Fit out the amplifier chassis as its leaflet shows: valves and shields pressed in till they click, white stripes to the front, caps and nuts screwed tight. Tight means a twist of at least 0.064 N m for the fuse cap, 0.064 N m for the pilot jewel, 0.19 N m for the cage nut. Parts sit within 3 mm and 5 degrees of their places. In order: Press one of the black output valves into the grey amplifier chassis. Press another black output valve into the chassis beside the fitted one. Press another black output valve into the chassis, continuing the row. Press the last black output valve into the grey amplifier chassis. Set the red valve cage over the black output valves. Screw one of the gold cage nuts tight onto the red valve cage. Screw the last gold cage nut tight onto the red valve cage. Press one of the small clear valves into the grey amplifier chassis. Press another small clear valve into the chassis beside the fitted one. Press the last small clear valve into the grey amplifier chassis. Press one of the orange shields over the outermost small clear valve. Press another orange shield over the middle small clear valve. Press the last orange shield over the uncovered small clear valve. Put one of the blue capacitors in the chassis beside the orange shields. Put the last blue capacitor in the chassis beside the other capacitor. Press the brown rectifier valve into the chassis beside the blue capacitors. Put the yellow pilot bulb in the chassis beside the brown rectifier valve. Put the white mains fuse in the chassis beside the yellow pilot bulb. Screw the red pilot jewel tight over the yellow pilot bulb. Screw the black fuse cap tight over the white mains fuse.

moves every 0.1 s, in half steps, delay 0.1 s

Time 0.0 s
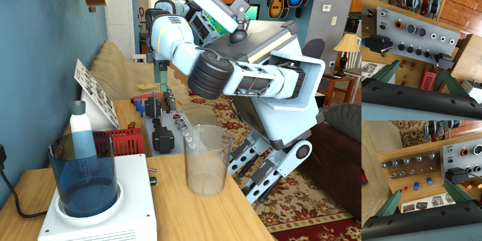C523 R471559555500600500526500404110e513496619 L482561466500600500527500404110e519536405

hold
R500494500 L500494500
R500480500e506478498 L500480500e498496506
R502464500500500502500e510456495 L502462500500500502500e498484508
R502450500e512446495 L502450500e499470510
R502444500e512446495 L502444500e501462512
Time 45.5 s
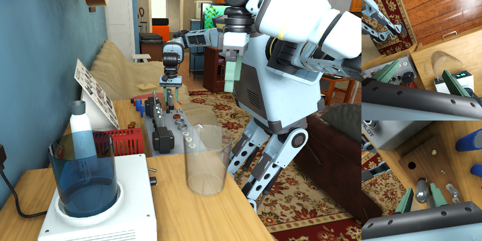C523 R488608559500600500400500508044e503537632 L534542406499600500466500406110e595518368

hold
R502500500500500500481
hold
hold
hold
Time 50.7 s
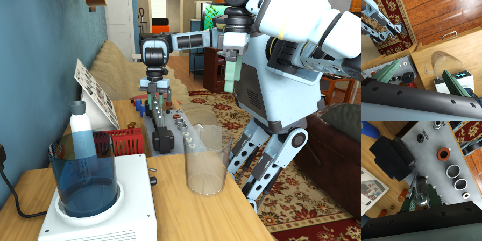C523 R475594491500600500598500481030e477536568 L534542406499600500466500406110e595518368

R502508500
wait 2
R502510500
R502514500
R502518500
R502522500
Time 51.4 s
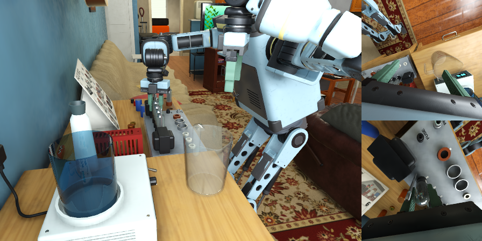C523 R475595491499600500598501481030e477536568 L534542406499600500466500406110e595518368

R502524500
R502524500
hold
hold
R500514502
R500506502
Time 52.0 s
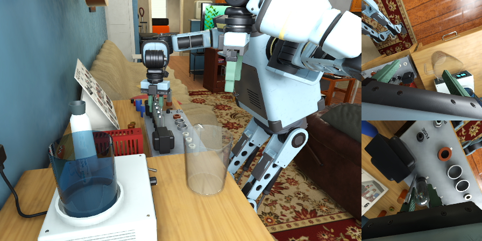C523 R475596491499600500598501481030e477537568 L534542406499600500466500406110e595518368

R502500502
R502498502
R502496500
hold
hold
R502496502500500500515
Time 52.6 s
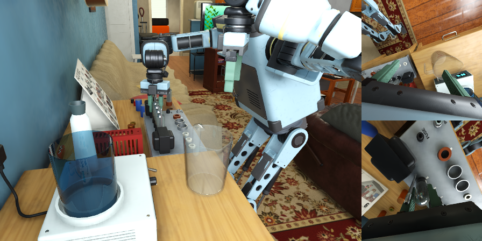C523 R475596491500600500598500481030e477537569 L534542406499600500467500406110e595518368

R502496502500500500511
hold
hold
hold
hold
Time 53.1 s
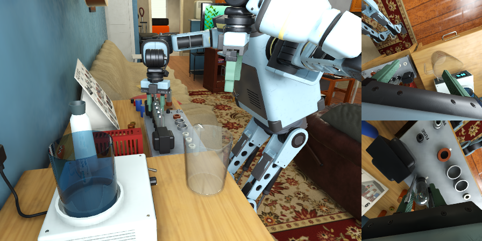C523 R475595492499600500598500481041e477536569 L534542406499600500466500406110e595518368

hold
R502482500
R502460498
R496434500500502500500
R488418501500508498500
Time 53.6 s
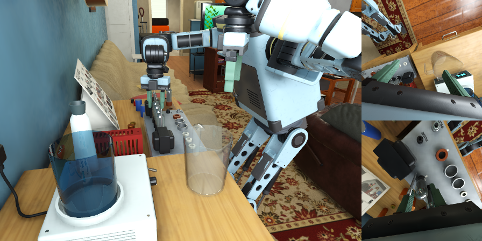C523 R475589492500600500598500481041e477534569 L534542406499600500466500406110e595518368

R462416504500532498500
R434432506502558500500
R413462507502574500500
R401490509500584500500
R395506508500586500500
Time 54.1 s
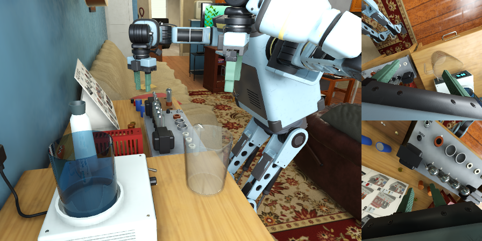C523 R460573493500600500580500439041e477525568 L534542406499600500467500406110e595518368

R396510506500586502500
R404512505500580502500
R414514505500570502500
R432520504500556502500
R452528501500542502500
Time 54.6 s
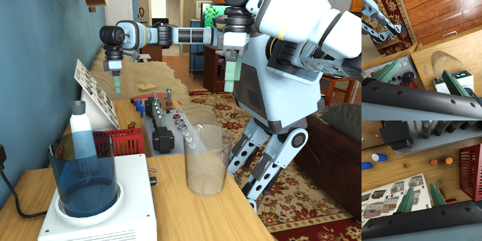C523 R434575495501600500519500402041e478525559 L534542406499600500466500406110e595518368

R474530499500522502500
R490528499500508502500
R498518500
hold
hold
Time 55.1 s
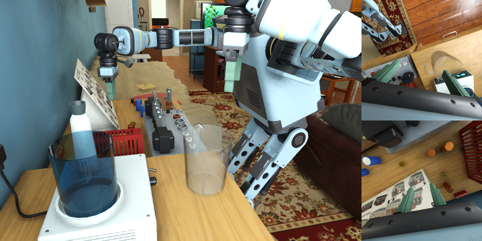C523 R429581495500600500504500400041e479528554 L534542406499600500466500406110e595518368

hold
B500502502
B502507507
R500500498 B504514514
B505522522
B506528528
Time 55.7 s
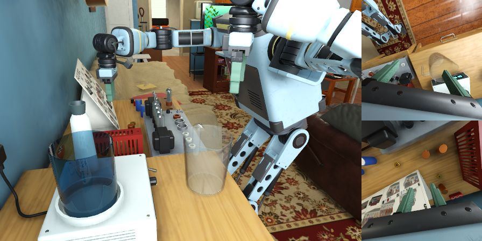C523 R430581486500600499507499400041e478528549 L537542401499600500469500405110e598518365

L502502496500500500500 B506532531
B506532532
B506531531
B506529529
B506525525
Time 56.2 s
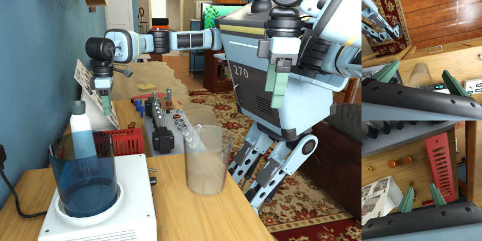C523 R436581450500600500519500402041e477528519 L553542378499600500480500402110e616518351

B504518519
B502511511
hold
hold
hold
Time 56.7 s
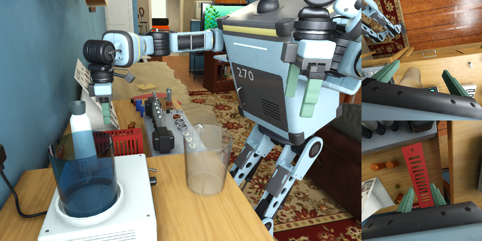C523 R440581436500600500523500403041e477528504 L560542369499600500485500401110e627518344

hold
hold
hold
hold
R498512502500500500530
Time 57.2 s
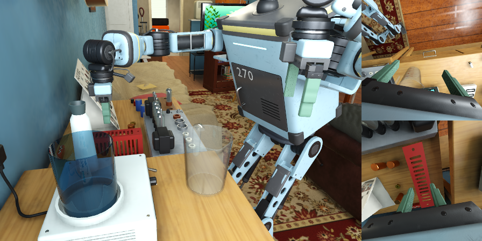C523 R440581436500600500523500403041e477528504 L560542370499600500485500401110e626518344

R498526502
R498536502
R496538500500502500500
R498534500
R500524500
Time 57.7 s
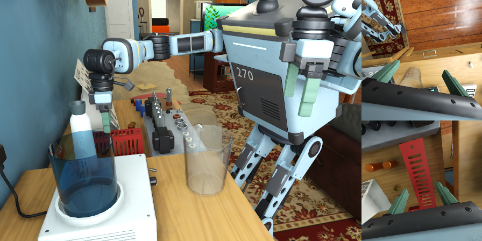C523 R439589437500600500522500403071e477531504 L560542370499600500485500401110e626518344

R500510502
R500504502
hold
hold
R500520496500498500500
R502542496500496500500
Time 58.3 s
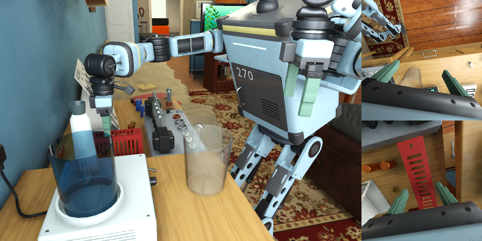C523 R439591437500600500522500403071e478533504 L560542370499600500485500401110e626518344

R502548498
R500536500
R500520500
R498506500500500500500
hold
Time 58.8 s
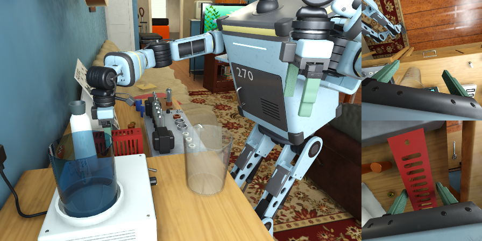C523 R440601436500600500524500403071e479538502 L560542370499600500485500401110e626518344

hold
R502500500500500500480
hold
hold
hold
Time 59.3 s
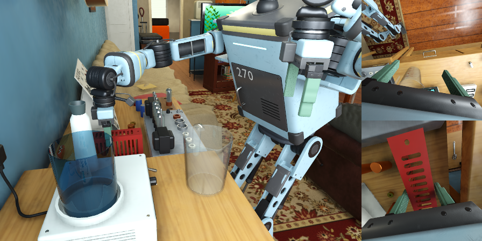C523 R440601436500600500524500403056e479538502 L560542370499600500485500401110e626518344

hold
R500500500500500500493
R500500500500500500504
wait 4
R498480500
R500456500500502500500
R502424506500508500500
R507402518500514500500
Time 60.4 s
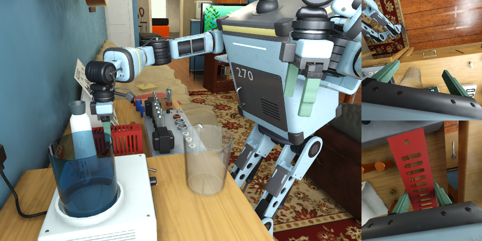C523 R440595436500600500523500403056e478536503 L560542370499600500485500401110e626518344

R508392538500528500500
R509394557500540500500
R513396565500548498500
R518394567500550498500
R524396569500554498500
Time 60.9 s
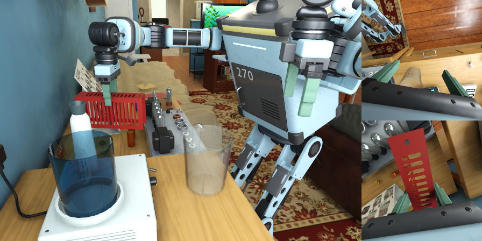C523 R442567449500600500490500401056e472523518 L560542370499600500485500401110e626518344

R530398572500560500500e496444576
R546404569502570500500e502436572
R565414562500576498500e512424575
R585440551500582498500e520416573
R600466541500584498500e523430563 Le500500500
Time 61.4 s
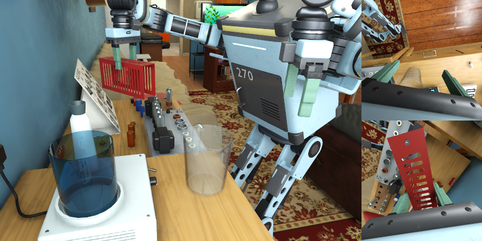C523 R455542467500600499434499425056e472507538 L560542370499600500485500401110e626518344

R600502531502576498500e516466547
R591532525502568498500e508490538
R565556517500550498500
R538568510500528498500
R518578505500512498500
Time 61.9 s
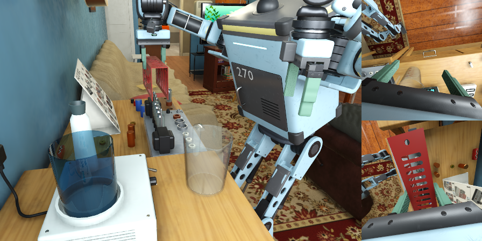C523 R477548474500600500403500475056e476498551 L560542370499600500485500401110e626518344

R506574498
R504572498
R504572500e492530496
R502570502e494526498
R502566502
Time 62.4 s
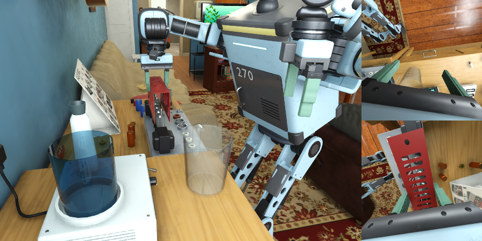C523 R478569474500600500402500478056e473508551 L560542370499600500485500401110e626518344

R500554500
R500542500
R500520500
hold
hold
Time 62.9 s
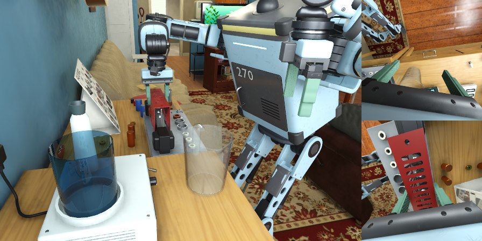C523 R478580474500600500402500478056e472514550 L560542370499600500485500401110e626518344

R500502502500502500500
R500506504
R500510504
R500508502
R500508500
R500508500
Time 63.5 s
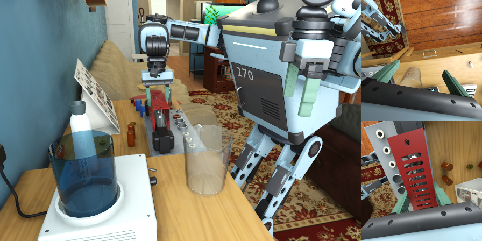C523 R478582475500600500402500479056e472515551 L560542370499600500485500401110e626518344

R500510500
R498514500
hold
hold
hold
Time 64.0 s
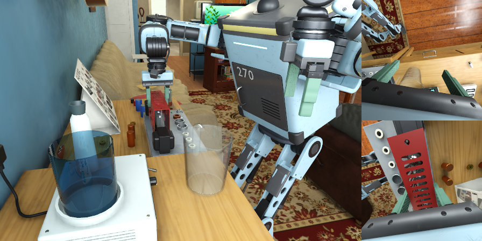C523 R478582475500600500402500479056e472515551 L560542370499600500485500401110e626518344

R500506500
R500498500
R500496498
R500494496
R502496498
R502500500
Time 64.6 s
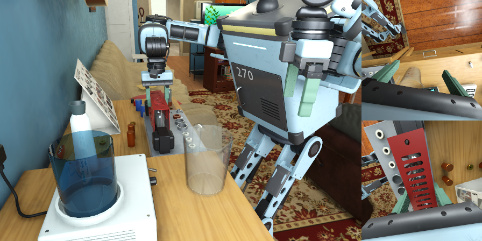C523 R478582474500600500402500479056e471515550 L560542370499600500485500401110e626518344

R500506500
R500508500
R500510500
R500510500
R500506500
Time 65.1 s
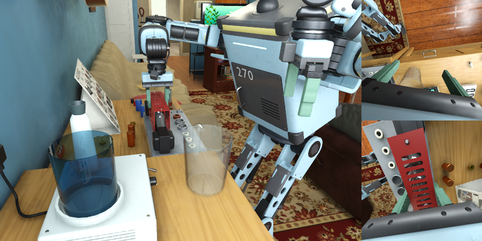C523 R478584474500600500402500479056e471516550 L560542370499600500485500401110e626518344

R500502500
hold
hold
R500502500
R500508500
R500510500
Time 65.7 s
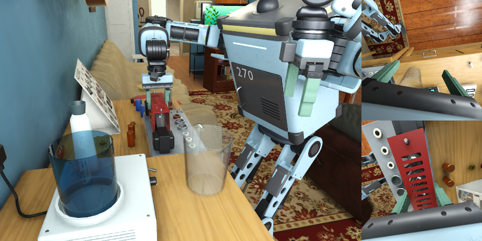C523 R478585474500600500402500479056e471517550 L560542370499600500485500401110e626518344

R500510500
R500506500
R500508500
R500506500
hold
hold
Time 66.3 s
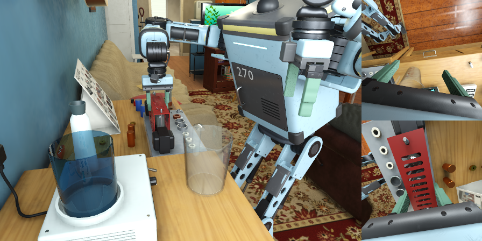C523 R478586474500600500402500479056e471517550 L560542370499600500485500401110e626518344

R500506500500500500514
hold
hold
hold
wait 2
R502480500e502482500
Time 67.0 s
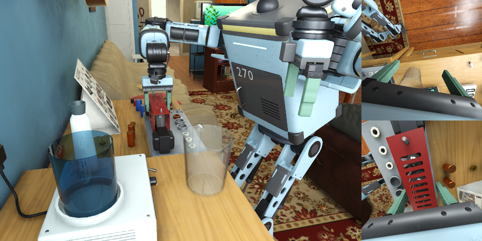C523 R478587474500600500402500479070e471518550 L560542370499600500485500401110e626518344

R502458502
R496430506500498500500
R485416515500494500500
R462426540500486500500
R440454569502476500500
